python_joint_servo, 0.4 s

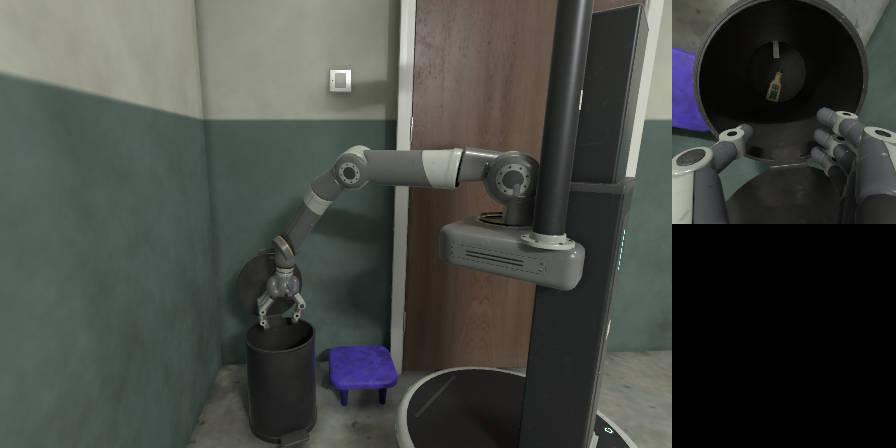R joints -20 82 -15 60 17 39 -73, 753 150 385, 14 4 -99, 50 86 10, 82, tips 0 -53 175, 30 51 178, 0 52 178, -30 52 178. Torso joints 529. Camera -213 917 989, 66 -73 -21, -74 -67 0
arm.servo_j([-0.347, 1.430, -0.260, 1.039, 0.291, 0.674, -1.266])
arm.gripper.move(0.082)
arm.move_thumb(0.000, -0.053, 0.175)
arm.move_index(0.030, 0.051, 0.178)
arm.move_middle(0.000, 0.052, 0.178)
arm.move_ring(-0.030, 0.052, 0.178)
torso.move(0.529)

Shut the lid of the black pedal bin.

arm.servo_j([-0.243, 1.171, -0.170, 1.366, 0.429, 0.519, -1.402])
arm.gripper.move(0.045)
arm.move_thumb(0.000, -0.034, 0.176)
arm.move_index(0.030, 0.031, 0.178)
arm.move_middle(0.000, 0.032, 0.178)
arm.move_ring(-0.030, 0.032, 0.178)
